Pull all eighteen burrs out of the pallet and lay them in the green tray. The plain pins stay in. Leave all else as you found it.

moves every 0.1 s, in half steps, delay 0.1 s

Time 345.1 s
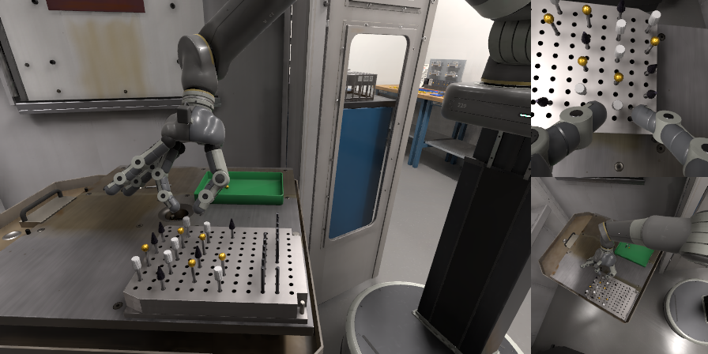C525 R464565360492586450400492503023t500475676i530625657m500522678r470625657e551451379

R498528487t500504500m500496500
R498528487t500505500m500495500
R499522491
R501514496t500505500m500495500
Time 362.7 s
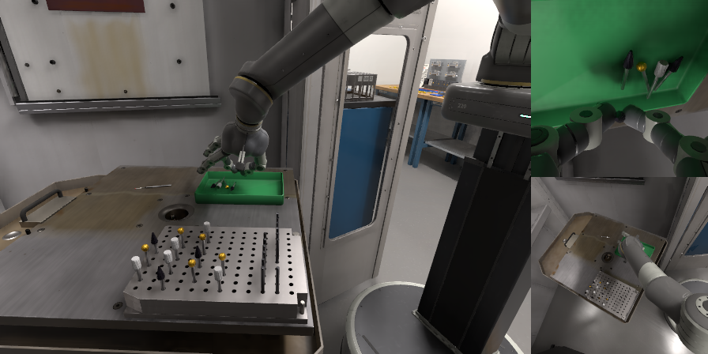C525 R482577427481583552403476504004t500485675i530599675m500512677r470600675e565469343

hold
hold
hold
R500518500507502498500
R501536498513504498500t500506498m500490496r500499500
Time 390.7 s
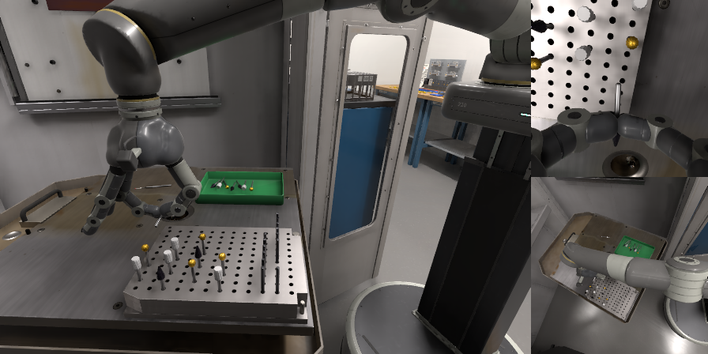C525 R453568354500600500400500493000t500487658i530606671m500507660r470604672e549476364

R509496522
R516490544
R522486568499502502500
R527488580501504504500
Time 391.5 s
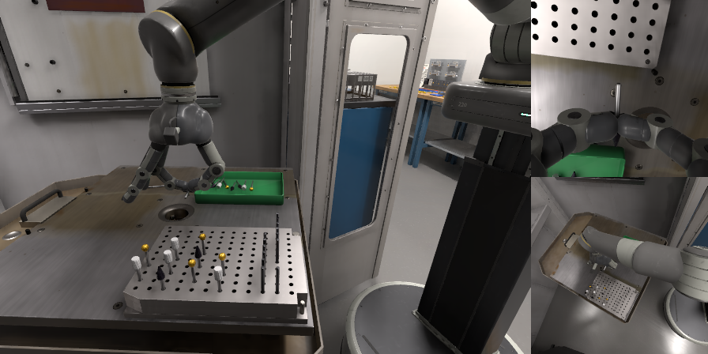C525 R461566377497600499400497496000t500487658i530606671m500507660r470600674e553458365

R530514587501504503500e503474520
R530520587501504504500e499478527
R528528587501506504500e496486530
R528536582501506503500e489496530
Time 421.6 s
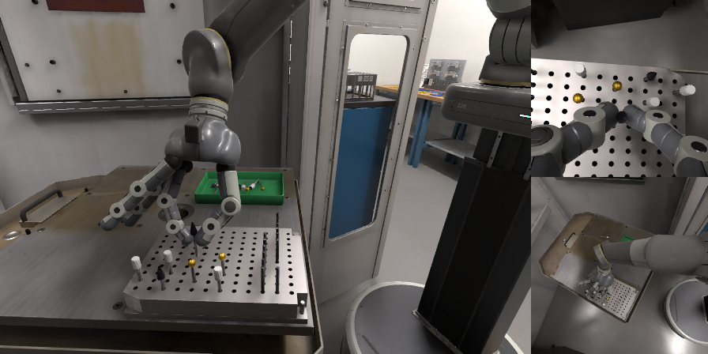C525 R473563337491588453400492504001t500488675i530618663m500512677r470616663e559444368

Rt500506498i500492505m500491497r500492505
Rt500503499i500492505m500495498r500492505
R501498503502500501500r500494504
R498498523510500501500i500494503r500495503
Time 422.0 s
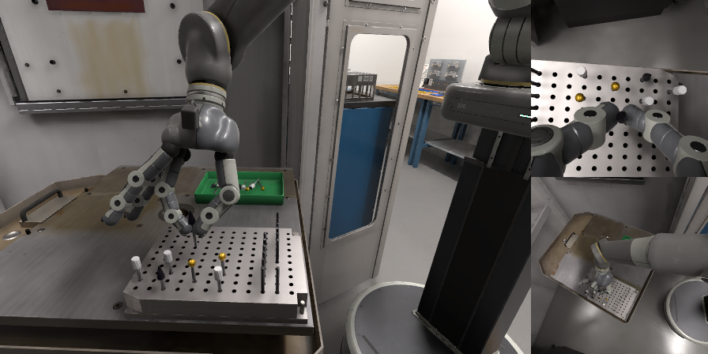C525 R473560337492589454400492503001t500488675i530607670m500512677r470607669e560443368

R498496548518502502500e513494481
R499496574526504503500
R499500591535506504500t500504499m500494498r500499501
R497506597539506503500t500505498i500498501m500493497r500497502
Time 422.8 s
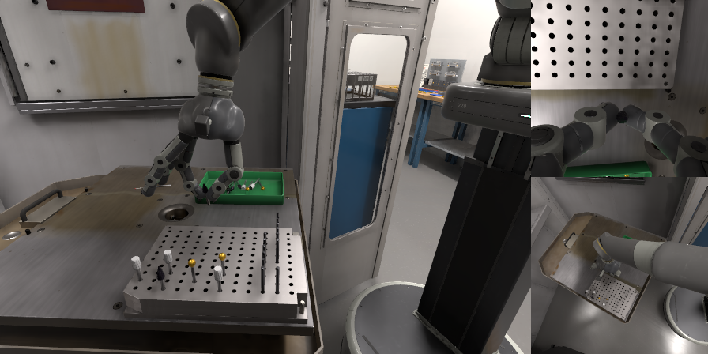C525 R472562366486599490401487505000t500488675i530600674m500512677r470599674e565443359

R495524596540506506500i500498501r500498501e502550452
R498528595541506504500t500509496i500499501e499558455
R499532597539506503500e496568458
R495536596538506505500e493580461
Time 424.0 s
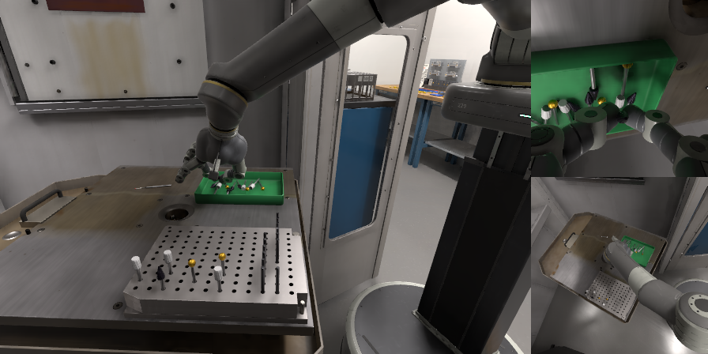C525 R470577414482584552403477504000t500489675i530595676m500512678r470594676e563474343

R498518499508502501500i500505497r500506497
R499534497513502498500t500503499i500503498m500496498r500503498
R499534496511502500500t500501500i500499500m500498500r500499501
R500520500t500499500i500497502m500501500r500496502
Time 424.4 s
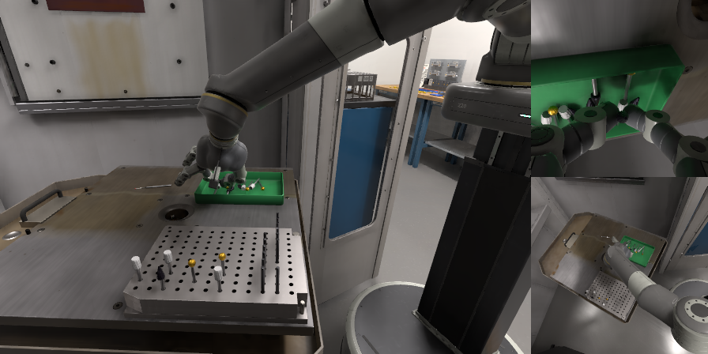C525 R470581414483581556403477504001t500488676i530599674m500512678r470599674e563480341

R501508503500500500500t500498500m500502500
R500498500498500499500t500496500m500503500
R498474489492498499500t500495500m500504500
R497450478484496498500t500489500i500513492m500509500r500514492
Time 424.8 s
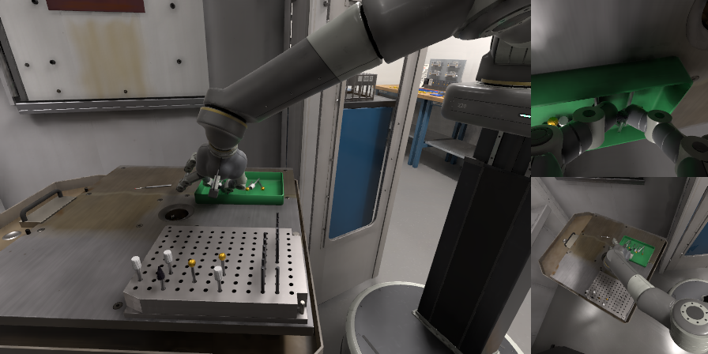C525 R470583414483580558403476504005t500486676i530597676m500515678r470596676e563483341

R497438456474496497500i500517490m500507500r500517491
R495444437465496496500i500518489r500517490
R493452419463494497500i500516489r500515490
R491460412461494497500i500512491r500513490e502430537
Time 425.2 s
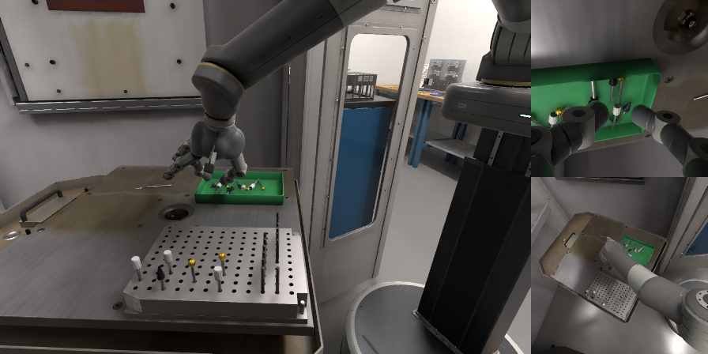C525 R469573406482588545403478504021t500477676i530609669m500522678r470609669e564465346

R492468410462494495500i500508493r500510492
R491476414462494495500i500504496
R489482411462494495500i500502498
R489486411461494497500i500505496r500501499
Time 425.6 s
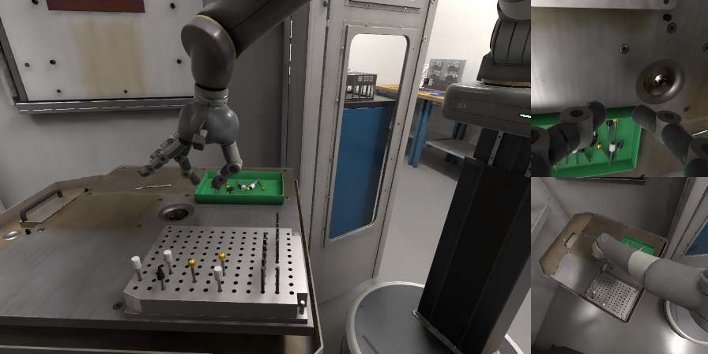C525 R468565386483597518402482505024t500475676i530622659m500523678r470623659e564451354

R491492407461494497500i500505496r500501499
R489494407461494497500
R490498409461494497500
R492500410461496497500e478508532
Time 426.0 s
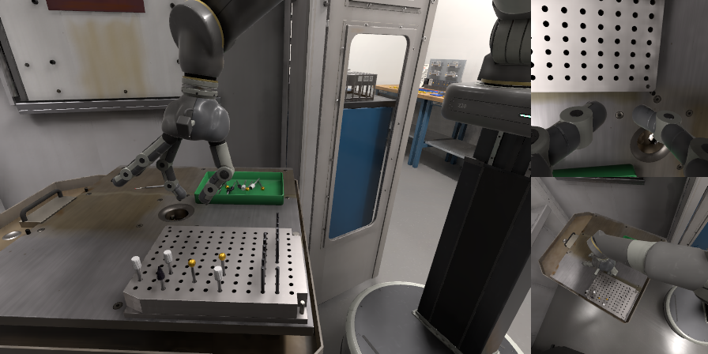C525 R465562363486598486401487505024t500475676i530625657m500523678r470624657e561447362

R492506410461496497500e475518529
R492514410461494497500e470528530
R492518429467496497500e472528524
R495516454477498498500
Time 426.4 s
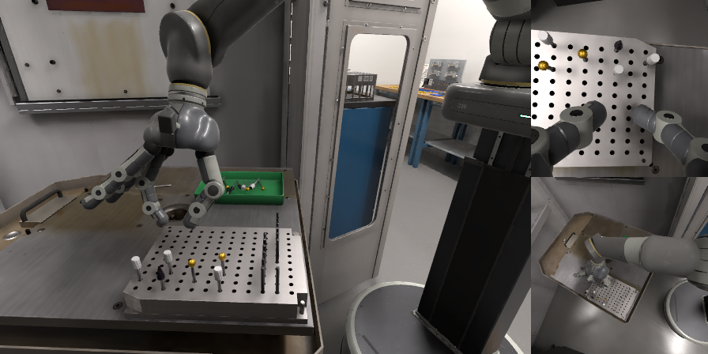C525 R463563343490591459400491504024t500475676i530624658m500523678r470625657e556451368

R498510476487498500500
hold
hold
hold
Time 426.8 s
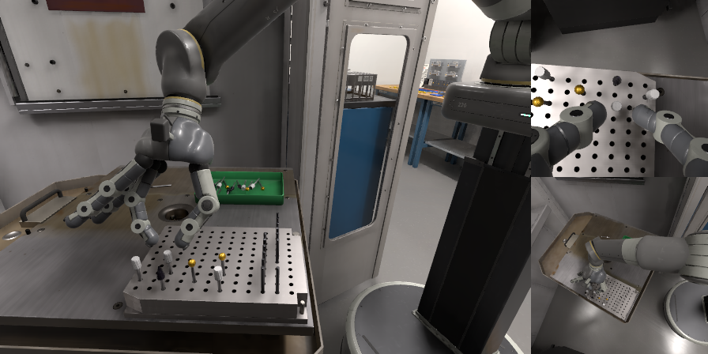C525 R463565336492586450400492503024t500475676i530623658m500523678r470625657e553454370

hold
R500514494
R501528485t500505500m500496500
R501532485m500495500
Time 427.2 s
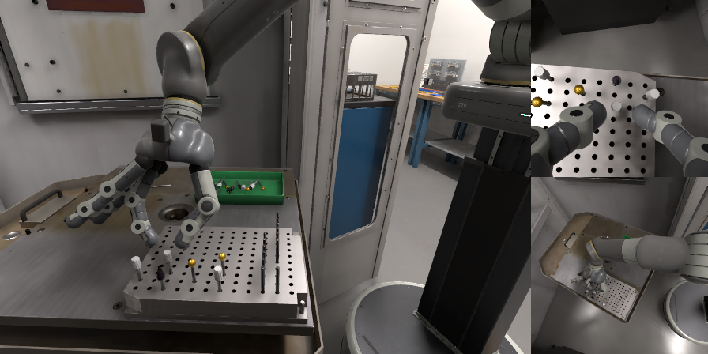C525 R463566336492586450400492503024t500475676i530623658m500523678r470625657e553455370

R499522491t500505500m500495500
R499514497t500505500m500495500
R499510502t500505500m500495500
Rt500505500m500495500
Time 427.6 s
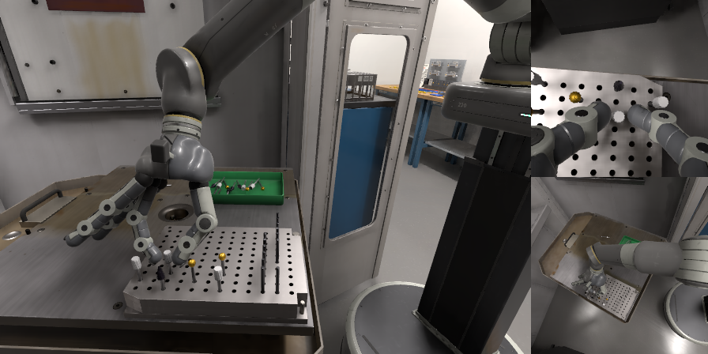C525 R463571333492586450400492503013t500480676i530623658m500517678r470625657e551458369

R500498500t500505500m500495500
R500486500t500502499i500501499m500496498
R500470500t500505497i500498501m500490495r500495504
R503438499506500500500t500509496i500494505m500485493r500493506
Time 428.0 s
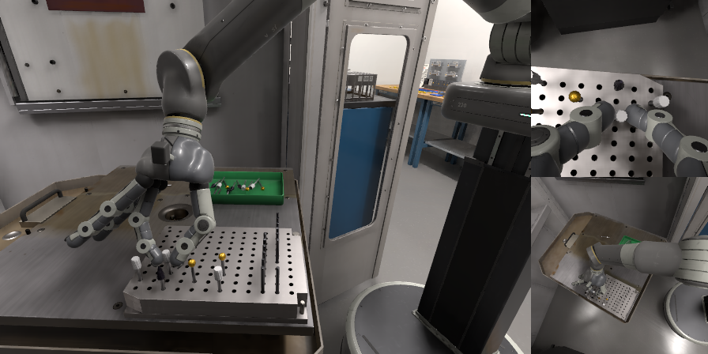C525 R463571333492586450400492503008t500484677i530623658m500515679r470625657e552458369

R503420497511502500500t500509496i500491507r500493506
R502440494509500499500t500510496i500493505r500492506
Ri500495504r500492506
Ri500498501r500492506
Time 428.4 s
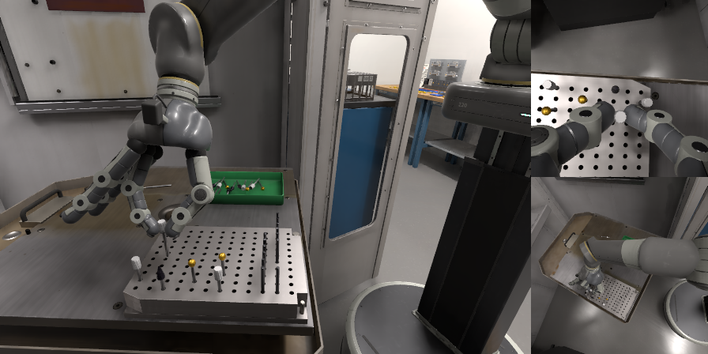C525 R463557333491589455400492503006t500484676i530611668m500514678r470617663e556450367

Rr500492505
Rr500492505
Ri500496502r500492505
R502498513504502501500i500494504r500492505
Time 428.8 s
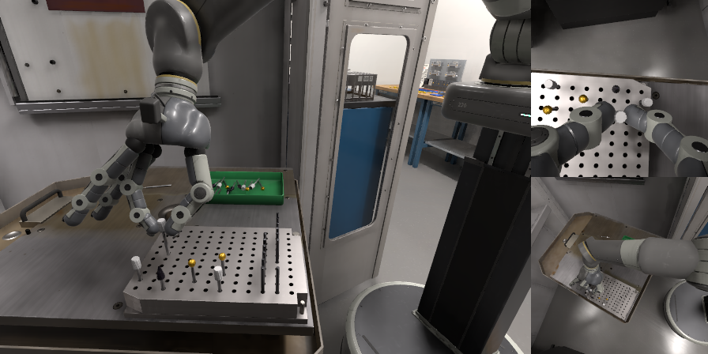C525 R463558333492589455400492503006t500484676i530608670m500514678r470607670e556450367

R508496537512502502500i500493504r500492504
R514496562523504502500
R519502583533506503500e527480472
R519506594537506503500i500498501r500497501e532484465
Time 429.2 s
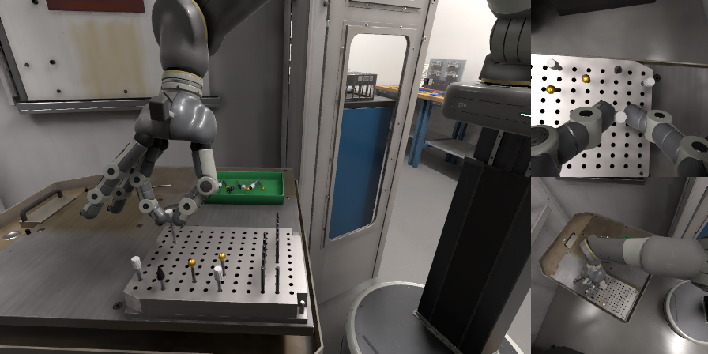C525 R464557341490592463401491504006t500484676i530601674m500514678r470598675e559447366

R521510597539506503500e528492463
R520516599539506503500e524500462
R519522596539506503500
R517526595539506503500
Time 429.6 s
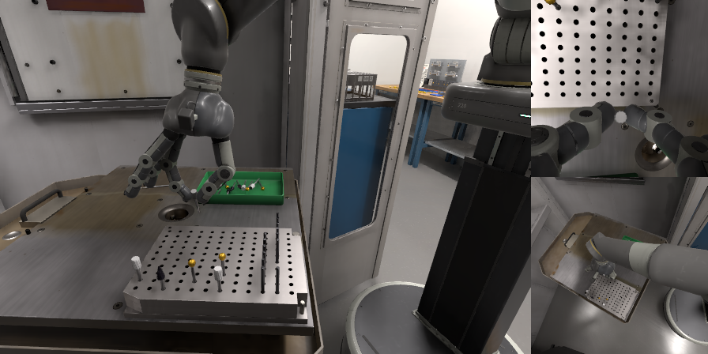C525 R468559360486598487401487506006t500484676i530600674m500514678r470595676e565445359

R521528597541506504500
R521528595541506504500
R519530594539506503500
R519534596539506503500
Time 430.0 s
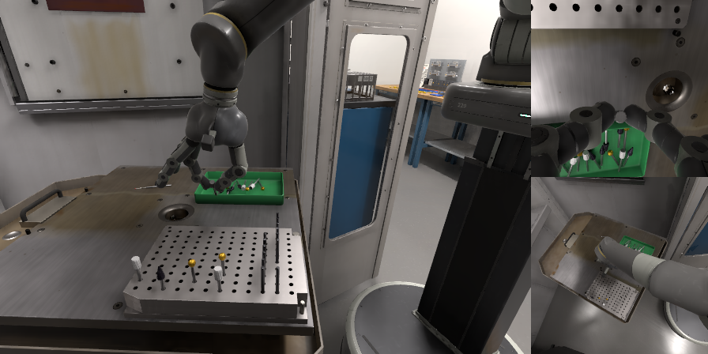C525 R473566384483597519402482506006t500484676i530600675m500514678r470595676e568450350

R519538594541506504500e506578447
R516536580537504505500e507582451
R513530558526504503500e507570464
R508520537516502502500e504548478
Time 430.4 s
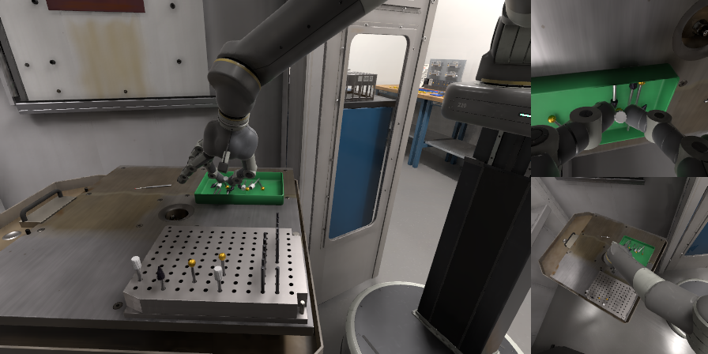C525 R476573405482587545403478504006t500484676i530600675m500514678r470595676e568464341

R503508516508500501500e502522488
Re502508494
R500500500502500501500
hold
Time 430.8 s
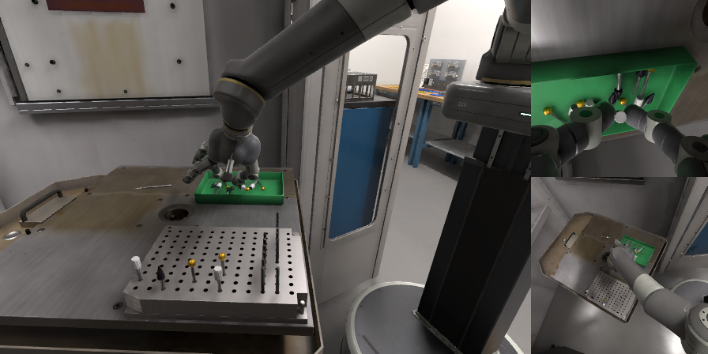C525 R477575409482584551403477504006t500484676i530600675m500514678r470595676e569470338

R500510500504502499500
R501528498511502500500
R501534498513502500500t500505498m500493497
R500526500t500499500m500499500
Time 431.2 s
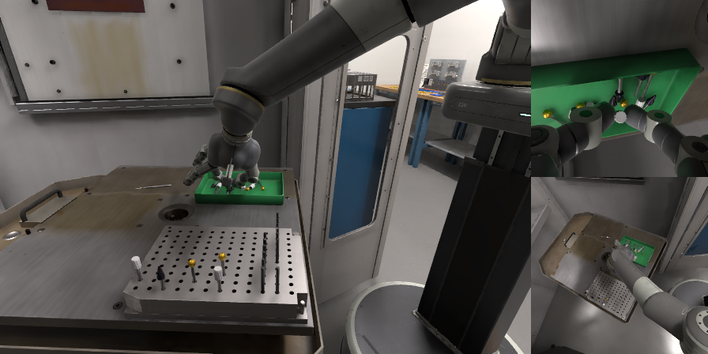C525 R477578410482582555403476504006t500484676i530600675m500514678r470595676e569475336

R501514503t500498500m500501500
R501506503500500500500t500497500m500503500
R498488493496500499500t500496500m500504500
R495460483488498498500t500493500i500507496m500507500r500508496
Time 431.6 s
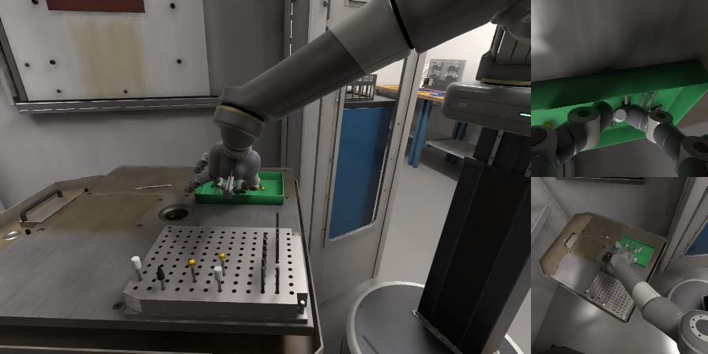C525 R478582410483580558403476504010t500482676i530600675m500515678r470595676e569480335

R491442467477496498500t500494500i500515491r500517491
R482442445469496497500t500496500i500515490r500517491
R471452426465496496500i500513491r500516490
R468462416463494495500i500506495r500514489
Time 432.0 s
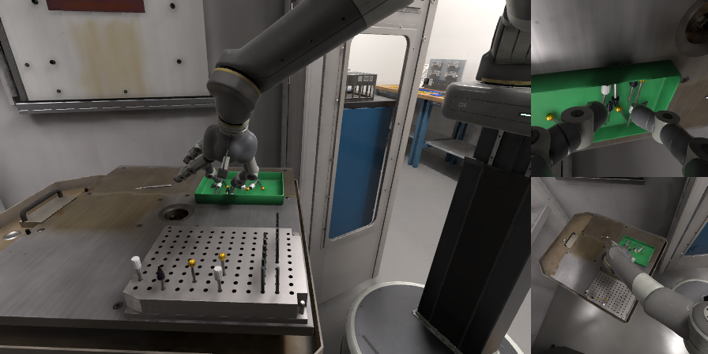C525 R475572402482588545403478505022t500476676i530613667m500522678r470609669e569464340

R469470415461494497500i500507494r500511491
R470476411461494497500i500505496r500508493
R469482408461494497500i500506495
R467486409461494497500i500505496
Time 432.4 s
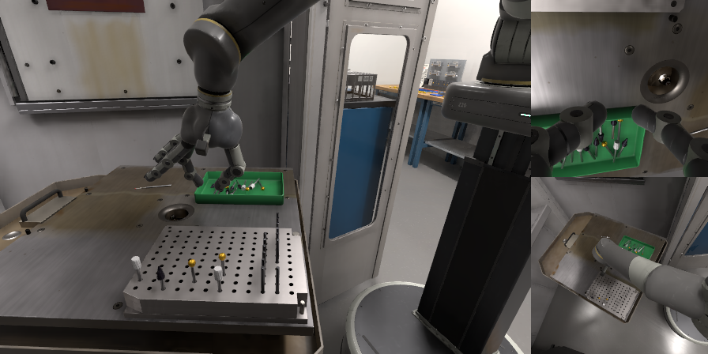C525 R469565382483597518402482506023t500476676i530616665m500522678r470623659e565452351

R468488412461494497500i500505496e471498545
R470492413461494497500i500505496e470508542
R470498411461494497500i500505496e467514544
R468500412461494497500e463522544
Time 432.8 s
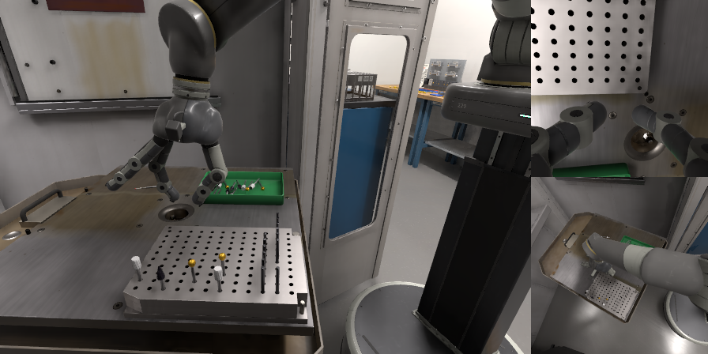C525 R462562362486599490401486505023t500476676i530621660m500522678r470624657e560451360

R468506412459494496500e460536541
R469512410459494496500
R474518418465496498500i500502498
R479516439473496499500
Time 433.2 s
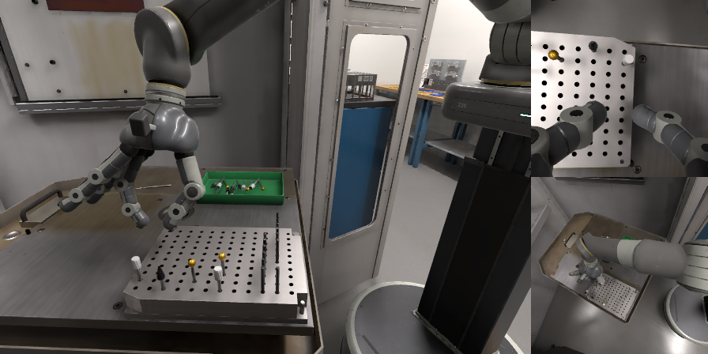C525 R455563342490592462400491504023t500476676i530623659m500522678r470624657e552459368

R490512462481498500500
R495508485i500503497
R499502496
hold
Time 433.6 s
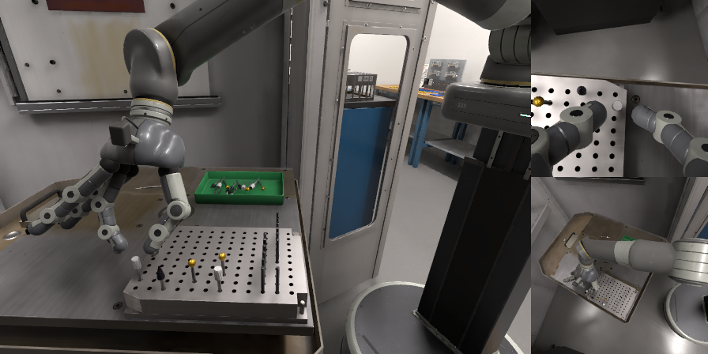C525 R452565332492586450400492503023t500476676i530623659m500522678r470624657e548465372

hold
R500516494
R500528487t500504500i500502498m500496500
R500530487t500505500m500495500
